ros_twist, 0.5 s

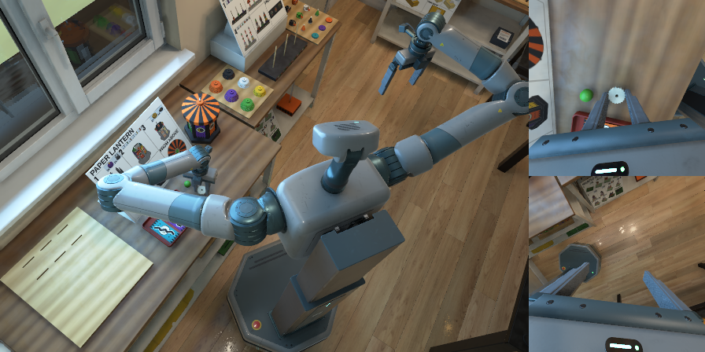R 360 -483 475, 0 0 -100, 0 -100 0, 128. L 454 259 15, 0 0 -100, -59 -81 0, 39. Base. Camera -291 456 1490, 42 -28 -87, -41 -91 9

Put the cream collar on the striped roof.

right_twist: {linear: {x: 0.000, y: 0.001, z: 0.000}, angular: {x: 0.00, y: 0.00, z: 0.00}}
right_gripper: {position: 0.128}
left_twist: {linear: {x: 0.088, y: -0.035, z: 0.167}, angular: {x: 0.00, y: -0.01, z: 0.43}}
left_gripper: {position: 0.029}
cmd_vel: {linear: {x: 0.000, y: 0.000}, angular: {z: 0.000}}
